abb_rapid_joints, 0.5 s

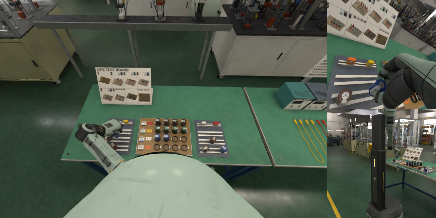R joints -49 16 83 -37 -94 82, 511 312 126, 0 1 -100, 80 -61 -1, 25, tips 19 32 148, 31 77 150, 8 75 149, -14 51 69. Torso joints 809. Base. Head 0 55. Camera 102 1 979, 57 0 -82, 0 -100 0
MoveAbsJ [-48.9,15.7,82.9,-36.7,-94.4,82.0], vmax, fine, tool0;
g_MoveTo 25.0;
Set_thumb [18.6,32.2,148.3];
Set_index [31.2,77.3,150.2];
Set_middle [7.7,75.3,149.1];
Set_ring [-13.7,50.6,68.6];
Set_torso [809.1];
Set_base [0.0,0.0,0.0];
Set_head [0.0,55.0];

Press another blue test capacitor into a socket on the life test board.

MoveAbsJ [-40.1,7.1,96.3,-36.6,-96.1,76.2], vmax, fine, tool0;
g_MoveTo 10.0;
Set_thumb [22.5,61.3,138.5];
Set_index [28.6,60.3,145.1];
Set_middle [7.3,63.4,144.2];
Set_ring [-13.6,50.9,67.6];
